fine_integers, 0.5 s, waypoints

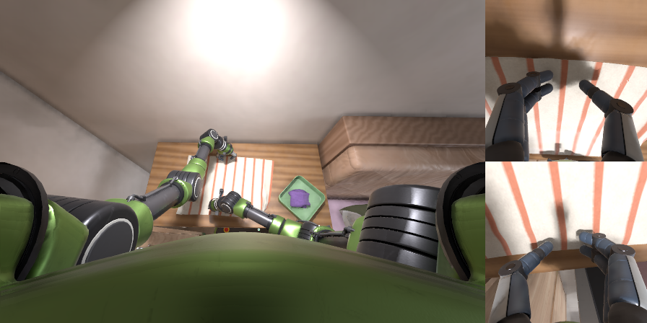R 234 119 820, 0 0 -100, -7 -100 0, 39, tips 0 -29 146, 12 28 147, -12 28 147. L 546 98 820, 0 0 -100, -7 -100 0, 39, tips 0 29 146, 12 -27 147, -12 -28 147. Base. Head 0 66. Camera 93 0 1789, 41 0 -91, 0 -100 0
23447,11949,82000,-31389,1162,69,3939,0,-2864,14550,1152,2763,14680,-1152,2806,14682,54640,9798,81995,-31367,1116,78,3940,0,2888,14577,1151,-2750,14671,-1151,-2774,14678,0,0,0,-4,11517

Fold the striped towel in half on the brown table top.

23536,11893,79691,-31428,1157,57,3963,0,-2877,14549,1152,2782,14678,-1151,2825,14681,54736,9841,79675,-31358,1109,60,3958,0,2866,14579,1152,-2766,14668,-1151,-2746,14672,11,-5,1,13,11509
